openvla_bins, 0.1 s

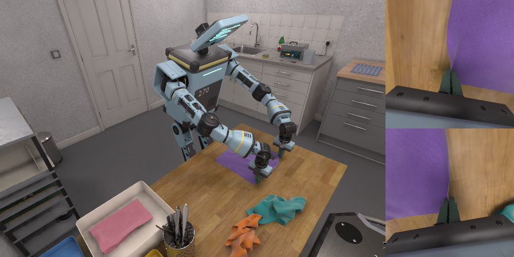R 360 289 1163, 3 83 56, 72 37 -59, 2. L 555 172 1329, 3 83 56, -72 -38 59, 2. Base. Camera 1651, -4 -84 -54

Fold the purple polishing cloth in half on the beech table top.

125 121 128 128 128 128 0 124 122 128 128 128 128 0 128 128 128
